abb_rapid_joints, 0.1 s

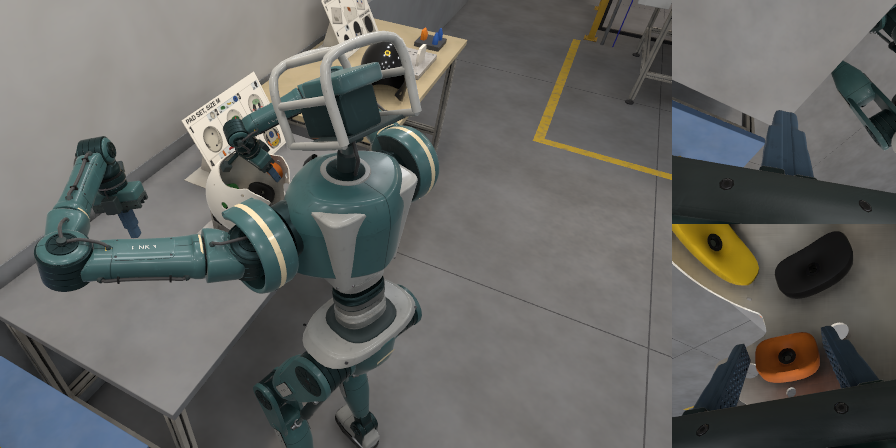R joints 102 13 -119 84 -87 93 -25, 490 -138 218, 2 -49 -87, 100 4 0, 69. L joints 110 65 -104 103 111 -102 -6, 390 323 320, -25 -6 -97, -68 -70 22, 0. Torso joints 424. Base. Camera -532 583 1151, 52 -52 -68, -68 -73 4
T_ROB_R: MoveAbsJ [102.4,12.5,-118.6,84.0,-86.9,92.7,-25.1], vmax, fine, tool0;
T_ROB_R: g_MoveTo 69.2;
T_ROB_L: MoveAbsJ [109.9,64.8,-103.7,103.0,110.8,-101.9,-6.2], vmax, fine, tool0;
T_ROB_L: g_MoveTo 0.0;
Set_torso [423.9];
Set_base [0.0,0.0,0.0];

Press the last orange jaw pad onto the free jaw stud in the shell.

T_ROB_R: MoveAbsJ [103.4,10.4,-117.1,82.6,-85.2,94.5,-24.8], vmax, fine, tool0;
T_ROB_L: MoveAbsJ [110.0,64.8,-103.7,103.1,110.8,-101.9,-6.2], vmax, fine, tool0;
Set_base [0.1,-0.1,0.0];
